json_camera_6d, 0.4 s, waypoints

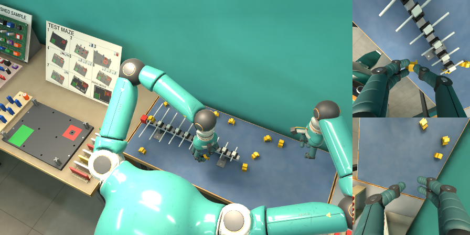R 470 116 1223, 5 57 82, 8 -82 56, 24, tips 0 -21 146, 12 20 147, -12 20 147. L 110 144 1288, 7 57 82, 93 -33 15, 7, tips 0 13 145, 12 -11 146, -12 -11 147. Base. Camera 1262, -5 -57 -82
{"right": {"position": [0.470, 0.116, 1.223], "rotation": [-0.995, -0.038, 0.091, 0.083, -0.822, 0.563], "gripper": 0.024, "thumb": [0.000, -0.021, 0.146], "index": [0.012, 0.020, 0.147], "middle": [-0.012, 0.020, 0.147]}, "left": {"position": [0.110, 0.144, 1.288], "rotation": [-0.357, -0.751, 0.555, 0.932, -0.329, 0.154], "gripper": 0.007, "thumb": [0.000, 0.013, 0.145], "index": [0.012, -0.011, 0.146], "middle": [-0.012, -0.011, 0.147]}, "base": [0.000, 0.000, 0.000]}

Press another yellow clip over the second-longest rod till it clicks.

{"right": {"position": [0.470, 0.116, 1.223], "rotation": [-0.995, -0.038, 0.091, 0.083, -0.822, 0.564], "gripper": 0.024, "thumb": [0.000, -0.021, 0.146], "index": [0.012, 0.020, 0.147], "middle": [-0.012, 0.020, 0.147]}, "left": {"position": [0.022, 0.073, 1.323], "rotation": [0.060, -0.823, 0.565, 0.997, 0.018, -0.079], "gripper": 0.000, "thumb": [0.000, 0.002, 0.141], "index": [0.012, -0.003, 0.143], "middle": [-0.012, -0.003, 0.143]}, "base": [0.000, 0.000, 0.000]}
